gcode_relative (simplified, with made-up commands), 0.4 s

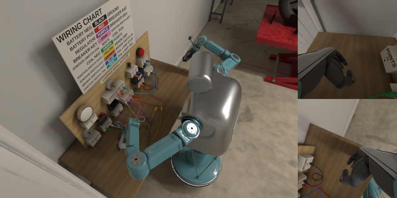R 393 -458 967, 44 80 -41, 9 -49 -87, 10, tips 17 29 107, 18 65 108, 7 43 74. L 488 391 881, 64 -7 -76, 38 -83 40, 10, tips 18 -29 106, 17 -65 108, 7 -44 74. Base. Camera 15 678 1927, 35 -52 -78, -87 -49 -6

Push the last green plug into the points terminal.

T1 G91 G1 X0.0 Y0.0 Z0.0 A0.0 B0.0 C0.0 S10.3
T2 G91 G1 X-58.9 Y21.8 Z0.2 A4.9 B2.8 C13.5 S10.2
